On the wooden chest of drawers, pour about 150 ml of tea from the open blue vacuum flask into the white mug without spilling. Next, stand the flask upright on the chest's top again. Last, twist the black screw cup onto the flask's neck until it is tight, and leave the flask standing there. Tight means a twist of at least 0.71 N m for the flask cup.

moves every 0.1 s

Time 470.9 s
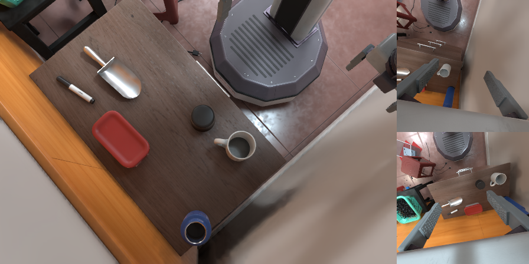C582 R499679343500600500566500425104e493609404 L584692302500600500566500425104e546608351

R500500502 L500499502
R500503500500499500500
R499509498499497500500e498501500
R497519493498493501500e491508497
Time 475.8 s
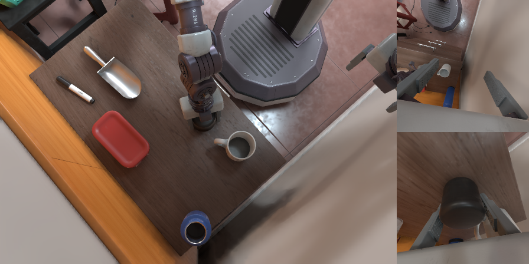C582 R502790299508596473596500528071e488690372 L584692302500600500566500425104e546608352

R500495501
R500490502
R499483502
R500478502
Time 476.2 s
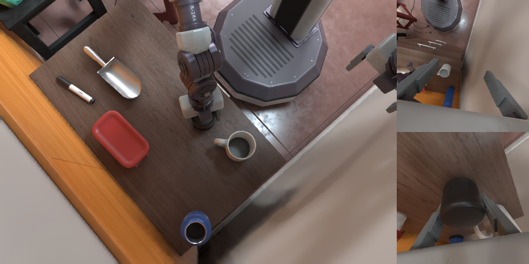C582 R501785299507596473596501528071e487687372 L584692301500600500566500425104e546608352

R501479502
R501485502
hold
R500497501
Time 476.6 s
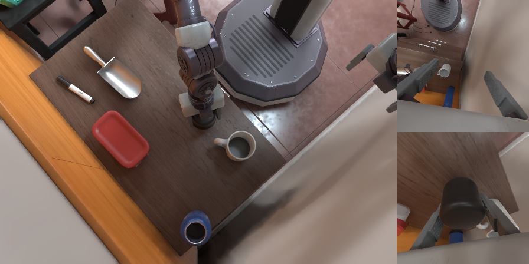C582 R502780299507596473596500528071e485683373 L584692302500600500566500425104e546608352

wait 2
R500499502
hold
R500499503
R500498503
hold
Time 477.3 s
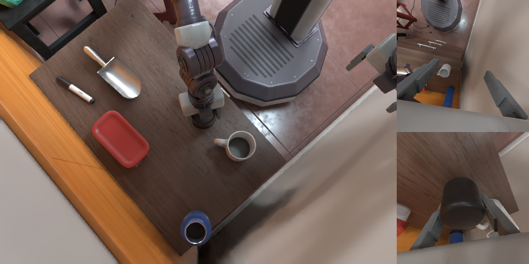C582 R502780299508596473596500528071e485682373 L584692302500600500566500425104e546608352

hold
hold
R501497502 L500496502
R500490502e502490498 L500490502e499492499
R500481502e503482498 L500481502e499483498
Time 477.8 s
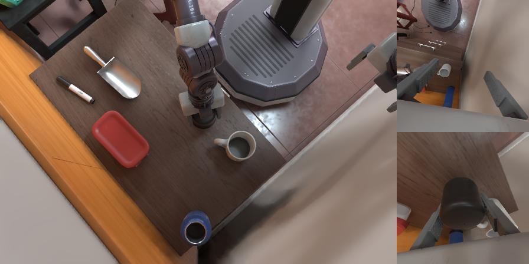C582 R502778299508596473596500528071e485680373 L584690302500600500566500425104e546607352

R501474502e502477499 L501475502e500478499
R501473502e501478499 L501474502e500479500
R500475501e501479499 L500476502e500479500
R500478501e502481499 L500479501e499480499
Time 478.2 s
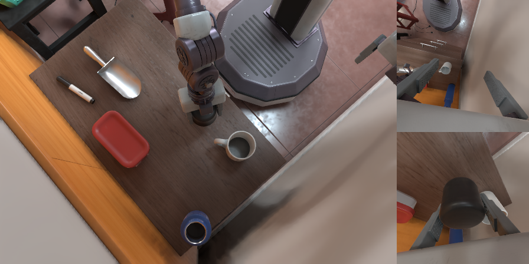C582 R502767300508596473596500528071e485670373 L585680302500600500566500425104e547597352

R500484501e503485498 L499484501e497482496
R500492501e504493498 L500492502e497490496
hold
hold
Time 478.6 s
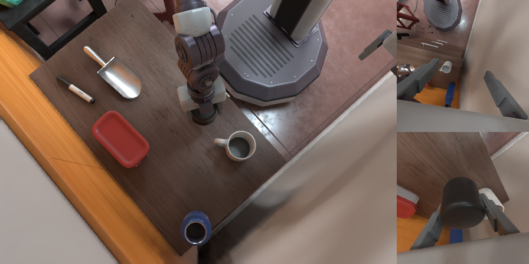C582 R502763299508596473596500528071e485666373 L584676302500600500566500425104e546592351

R500498502
hold
R500498502 L500499502500501500500
R498494503 L498502500499505501500
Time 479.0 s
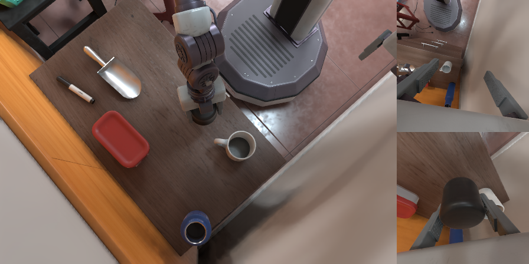C582 R502763299508596473596500528071e485666373 L584676302500600500566500425104e546592352

R495488504 L495505497498512502500
R489479505 L490510494497523503500
R484470507 L485515490495533503500
R480463509 L480519487492542504500
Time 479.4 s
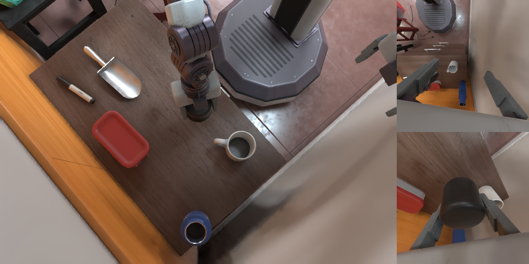C582 R497755301507596473596501528071e480660376 L580681298496600497538498408104e545594348

R478457510 L478521486490548504500e495509487
R478456510 L478522485489549503500e496509486
R478455509 L478522484488549502500
R478455508e495470510 L478522484486550501500
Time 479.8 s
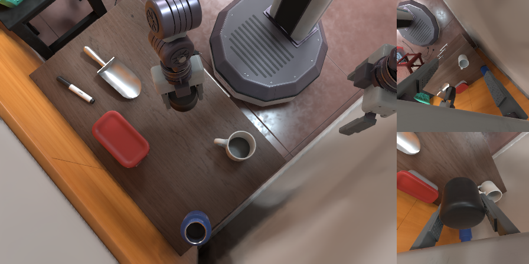C582 R487736304507596473596501528071e474647382 L570691291486598488467484407104e543598342

R479455507 L478521484485549500500
R480454505 L477521484484548499500e495513484
R482454504 L477521485482547498500e501507486
R483453502501500500500 L478521485481547497500e500509485
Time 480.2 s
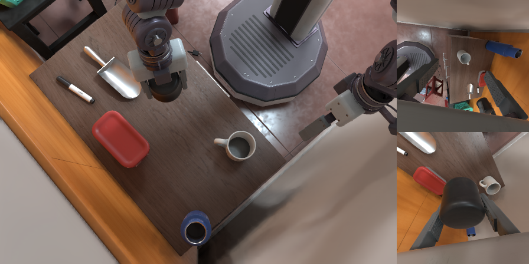C582 R478717306508596473596500528071e473634386 L560700283475595480415469458104e542602335

R484452501 L478521484479547496500e496516483
R485453500 L478522484478546495500e493521482
R486456499500500500500 L478521484478545494500
R488462500 L478521484476544493500
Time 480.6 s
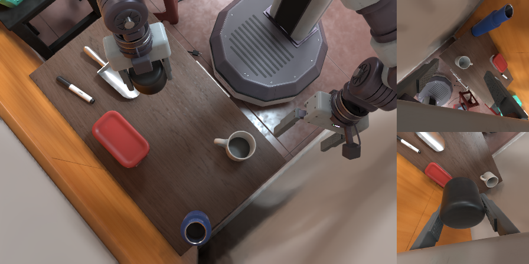C582 R472697305508596474596500528071e479624386 L551710276466590472409475532104e541610328

R491469501 L478521484474544492500
R494479501 L479521484474543491500
R496487502 L480521484472542491500
R499494502 L480521483471541490500e498528482
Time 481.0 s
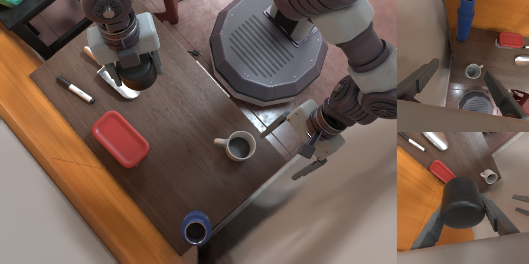C582 R468687304508596474596500528071e485620384 L541720268456582464448509585104e538621320

L480521483470540489500e497529484
L481520483469539488500
L481520484468537488500
L482520484466536487500
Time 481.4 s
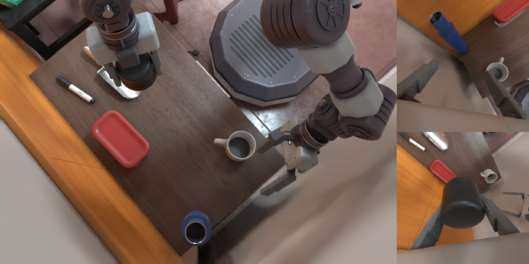C582 R468687304508596474596500528071e485620384 L533729259447573457506554584104e537634314

L482520484465535486500
L482520483464534485500
L483520483463532485500
L483520483462530484500
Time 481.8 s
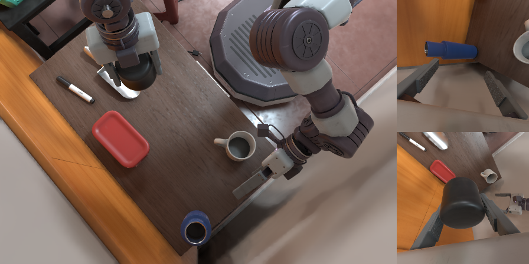C582 R468687304508596474596500528071e485620384 L525739251438561451553579531104e534652311

L483520484461529483500
L482520485460528482500
L483519485460525482500
L483519485459523482500e497527509
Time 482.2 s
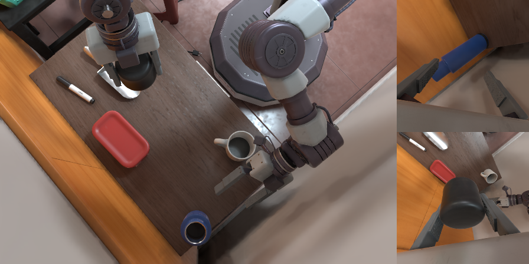C582 R468687304508596474596500528071e485620384 L518748243431549446571559462104e531672316

L484517486460521482500e502518502
L488514487465516484500e502516502
L490511489471512487500e503515501
L493507493480508491500e503512500
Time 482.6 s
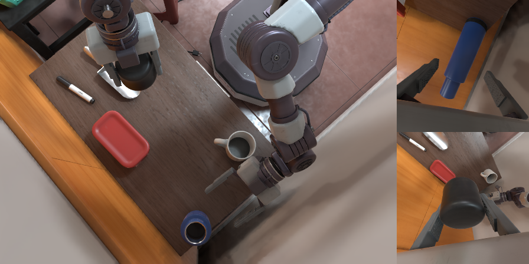C582 R468687304508596474596500528071e485620384 L512755238427538443566517426104e531680318

L496503496488504495500e502509501
L498500500494501498500
hold
L501498501
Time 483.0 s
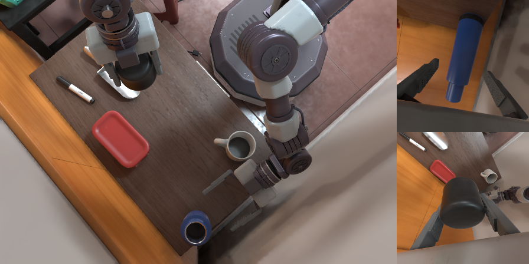C582 R468687304508596474596500528071e485620384 L510757236426534442561500421104e532682318

hold
hold
hold
R501500504 L500498502
R501501505 L500497503
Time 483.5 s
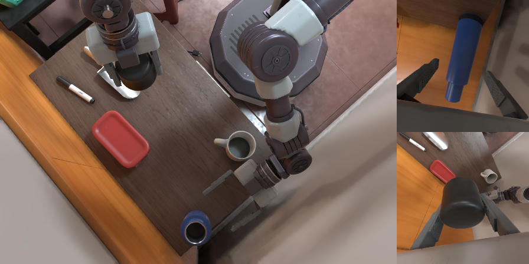C582 R468687304508596474596500528071e485620384 L510757236426534442562500421104e532682318

hold
hold
hold
hold
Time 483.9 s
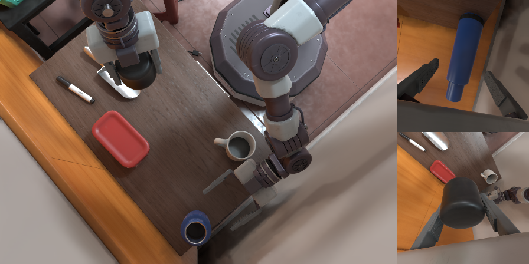C582 R468687305508596474596500528071e484620385 L510757236426534442562500421104e531682318

L501499501e499506504
Le497512510
Le496516513
Le497518514
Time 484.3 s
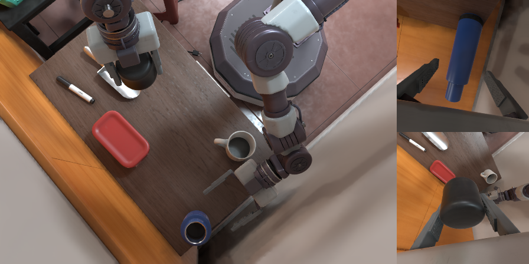C582 R468687305508596474596500528071e484620385 L510757236426534442562500421104e530686322

Le499519513
Le501520512
Le503522512
Le505524512
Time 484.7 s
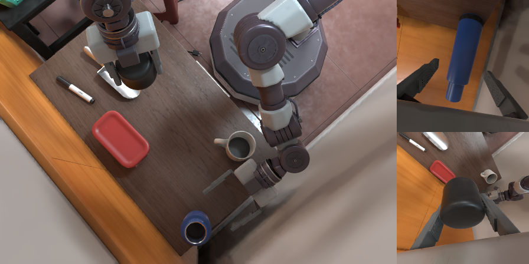C582 R468687305508596474596500528071e485620384 L510757236426534442561500421104e530694328

Le507526512
Le509527511
Le512529510
L501499501e515530511
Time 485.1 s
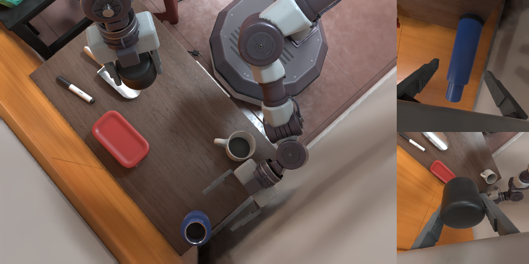C582 R468687305508596474596500528071e485620384 L510757236426534442562500421104e533705333

Le517531511
Le520531510
Le522531510
L501498501e525531509
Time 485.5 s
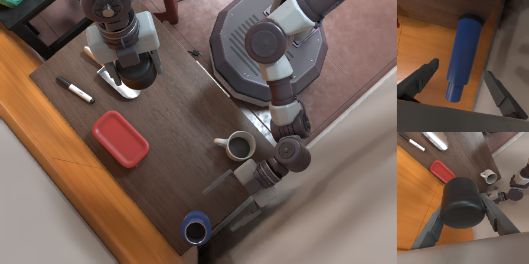C582 R468687305508596474596500528071e485620384 L510757236426534442562500421104e540718338

Le528530507
Le531528506
Le533526504
Le533523502
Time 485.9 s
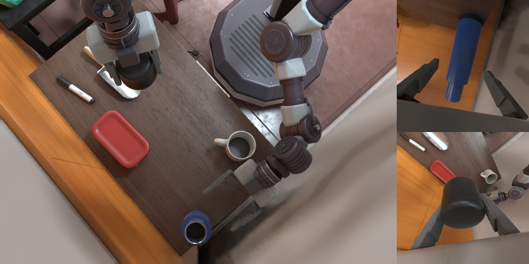C582 R468687305508596474596500528071e485620384 L510757236426534442562500421104e553730341

Le522514500
hold
L500498502
hold
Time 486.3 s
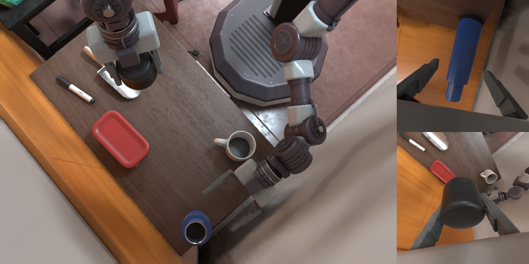C582 R468687305508596474596500528071e485620384 L510757236426534442562500421104e558734342

hold
L496499498
L489500494
L481503488
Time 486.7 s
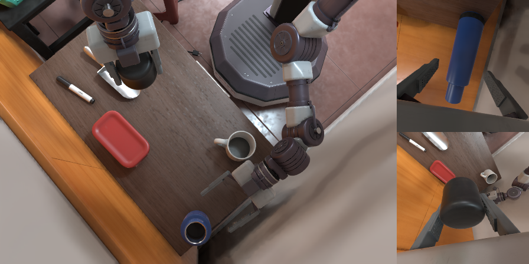C582 R469687305508596474596500528071e485620384 L508757235426534442562500421104e558733341

L474507482500500500495
L471509479
L472511479500500499496
L476510483
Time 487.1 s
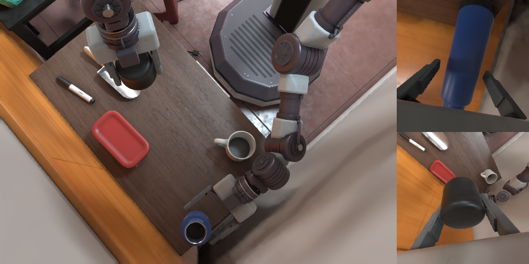C582 R468687304508596474596500528071e485620384 L496762225426534442561500421098e558728330

L482507487
L487503492
L492501496
L496500498500500500503
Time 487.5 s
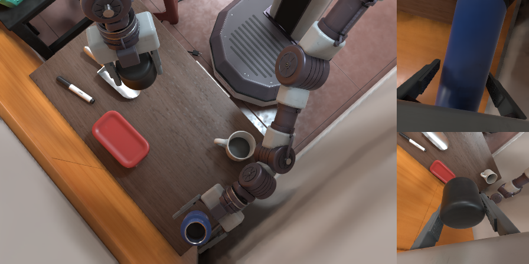C582 R468687305508596474596500528071e484620385 L490764220426534442562500421098e559723322

L498499500500500500503
L499498501500500500503
L500498502500500500496
hold
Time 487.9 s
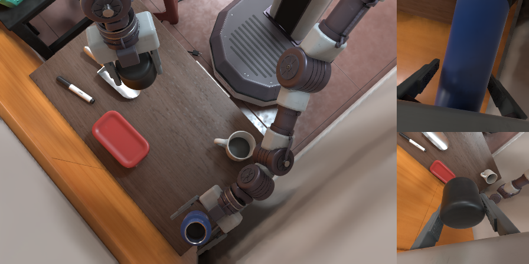C582 R468687305508596474596500528071e485620385 L489765220426534442561500421101e560722321

L501498502500500500460
L501498503500500500460
L501498502499500500460
L500498502500500500460
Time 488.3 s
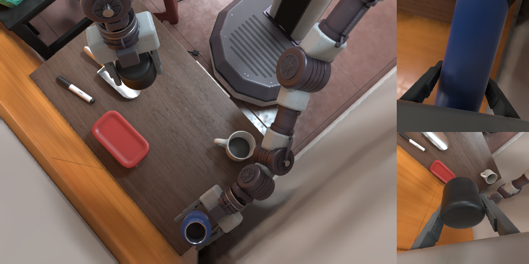C582 R468687305508596474596500528071e485620385 L489765220426534442561500421076e560722321

L500498502500500500460
L500497502500500500490
L500497502500500500490
L500497502500500500490
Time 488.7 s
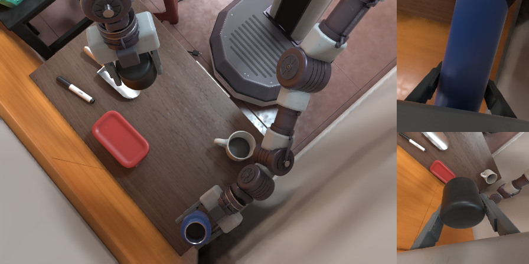C582 R468687304508596474596500528071e485620385 L489765220426534442562500421072e560722321

hold
L500493503
L501487503
L501478502
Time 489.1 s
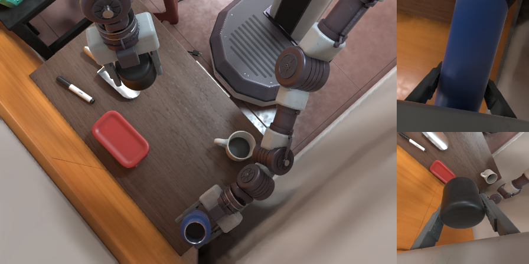C582 R468687304508596474596500528071e485620385 L489765220426535443561500421072e559723322

L500473502e490496505
L500475502e491495503
L500481502e495495500
L501489502e499497497
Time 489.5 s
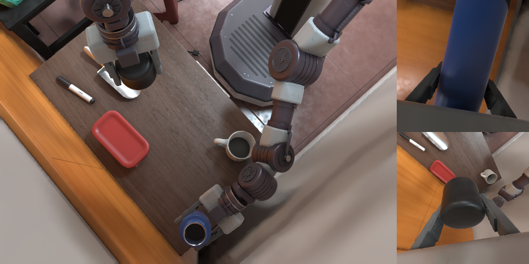C582 R468687305508596474596500528071e484620385 L489756220426535442561500421072e555722325

Le500497496
hold
hold
hold
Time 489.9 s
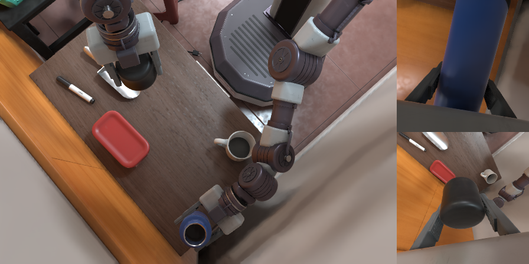C582 R468687304508596474596500528071e484620385 L489755220426534442561500421072e555722325

hold
L501496503
L501496503
hold
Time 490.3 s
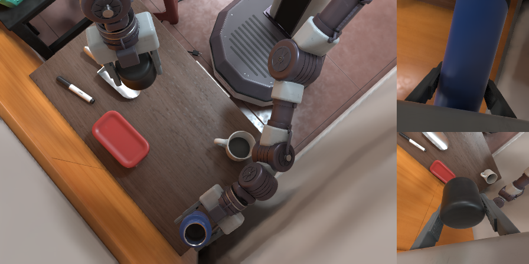C582 R468687304508596474596500528071e484620385 L489755220426534442562500421072e555722325

hold
L501492503
L501486503
L500477502
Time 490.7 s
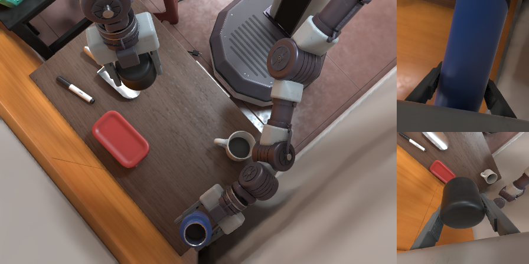C582 R468687304508596474596500528071e484620385 L489753220426535442562500421072e554722326

L501469503
L504460506
L507455512499501501500e486496509
L513460523e486500516
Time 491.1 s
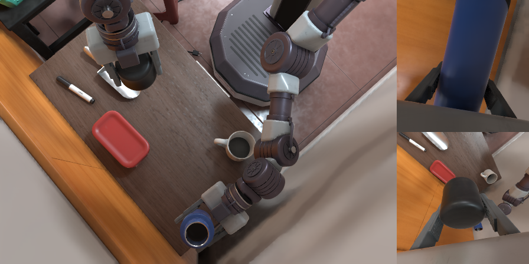C582 R468687304508596474596500528071e484620385 L490740222426535443561500421072e549721330

L520470533499502501500e489503521
L525483540499503500500e491504522
L528492542499503500500e491503520
L529497543499503501500e494502514
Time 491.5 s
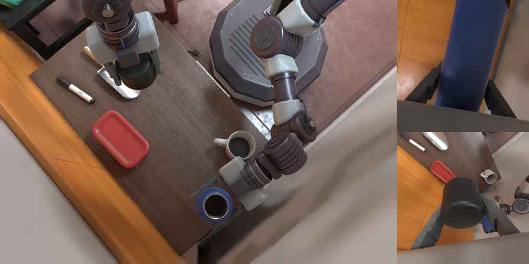C582 R468687305508596474596500528071e484620385 L501730238424534444559500419072e544723341

L528498542500503501500e507509506
L529499540500503500500e536530503
L531499540499503500500e570549504
L527499545500505500500e586549507
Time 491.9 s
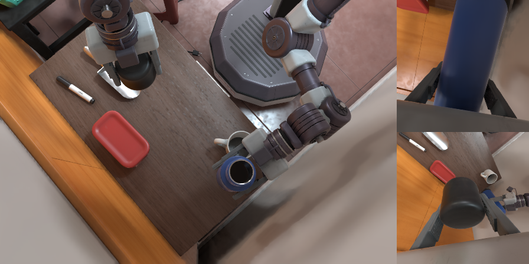C582 R468687304508596474596500528071e485620384 L513730255423534446557500418072e558734344

L523499550502506501500e584536508
L517499552505507502500e576523506
L511500554508508503500e569513502
L504501555511509503500e564506498
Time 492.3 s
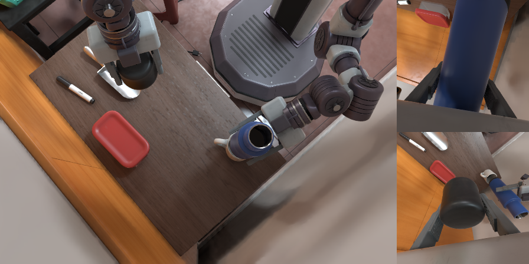C582 R469687305508596474596500528071e484620385 L521730276418536456550507414072e591746347

L499502556513510503500e559500494
L496502554514511504500e553495492
L495502553515510504500e548492492
L495505548516509504500e540491494
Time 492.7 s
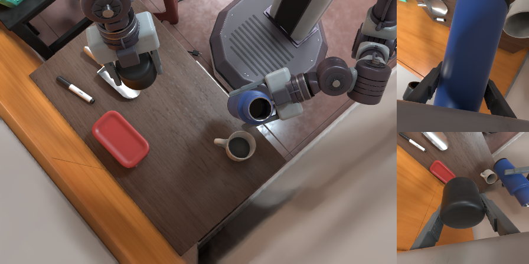C582 R468687304508596474596500528071e485620384 L519732299411539476536528411072e614745346

L496509542517507504500e532492497
L497515532518505503500e525495502
L499520523518504503500e514498508
L500524515518502503500e506502512
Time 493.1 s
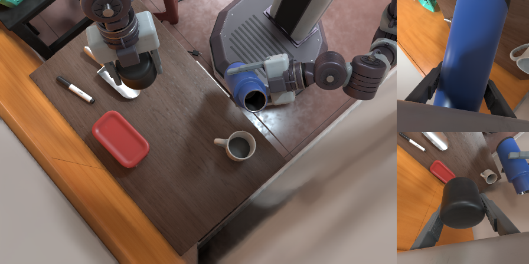C582 R468687305508596474596500528071e485620384 L517739313408538494527552419072e625743348

L501528510519501502500
L500530507519500502500
L500532506518500502500
L501532506518500501500
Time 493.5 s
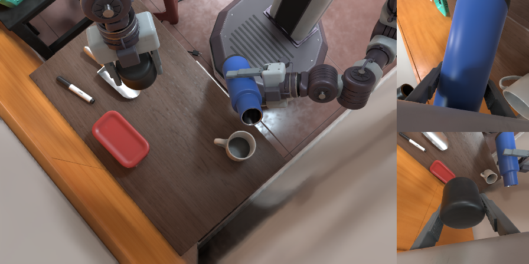C582 R468687305508596474596500528071e485620384 L516753316406534505523573436072e625744353

L501532506518500501500
L500528506518500501500
L500523506518500501500
L501513505515500501500
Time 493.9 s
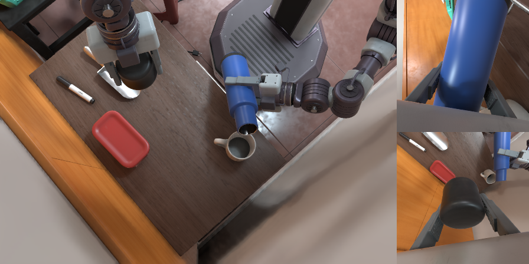C582 R468687305508596474596500528071e485620384 L516766318405530514522588458072e623745354

L501506505512500501500
L500502504508500500500
L500500503505500500500
L500498503503500500500
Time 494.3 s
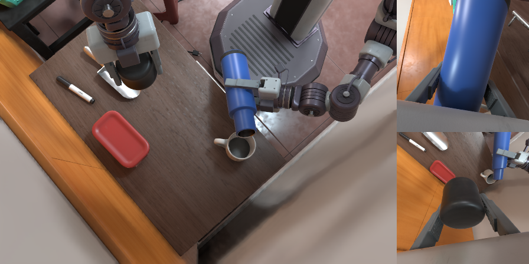C582 R468687305508596474596500528071e485620384 L516768319405527517521593469072e622745353

L501498502
hold
hold
hold
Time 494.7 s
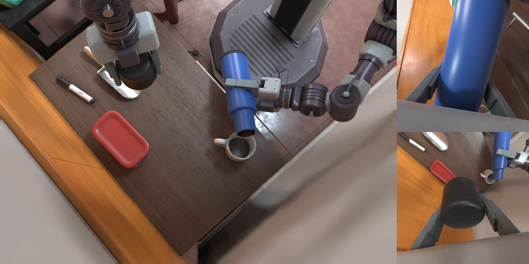C582 R468687305508596474596500528071e485620384 L516768319405527518521593471072e622745353

hold
hold
L500499501501500501500
hold
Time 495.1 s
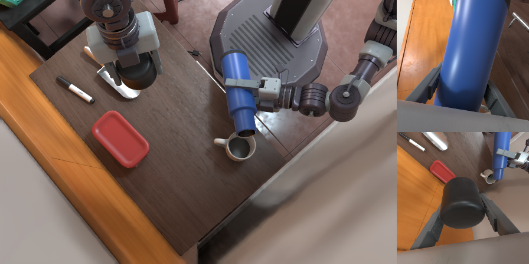C582 R468687305508596474596500528071e485620384 L516769319405526518521594471072e622745353

hold
hold
L496495499503500500500
L493491497505500500500
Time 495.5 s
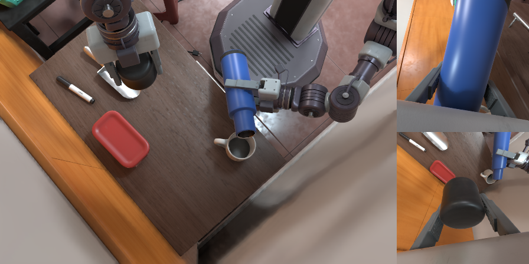C582 R468687305508596474596500528071e485620384 L516769319405526518520594472072e622745353

L495486498509500501500
L499484501511500501500
L500485502510500501500e501498492
L500488502508500501500e503497492
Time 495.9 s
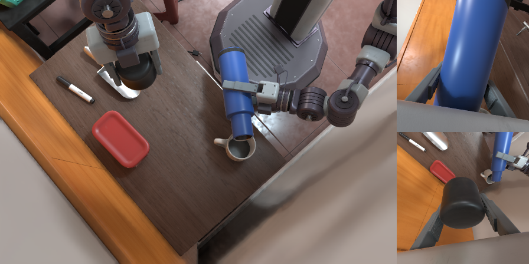C582 R468687304508596474596500528071e485620384 L514763318405522521519597486072e620745349

L501491502505500501500e501498494
L501493501503500501500e499499496
L500495501502500501500e498499497
L500496501502500500500
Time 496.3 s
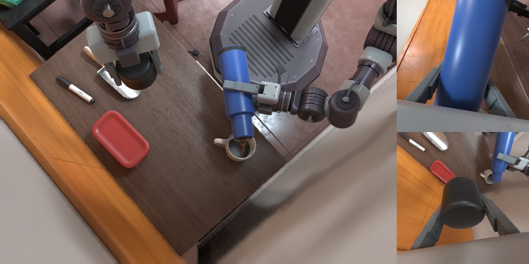C582 R468687305508596474596500528071e485620384 L514761318405519523518598492072e621744348

hold
L501497501501500500500
hold
L500497501
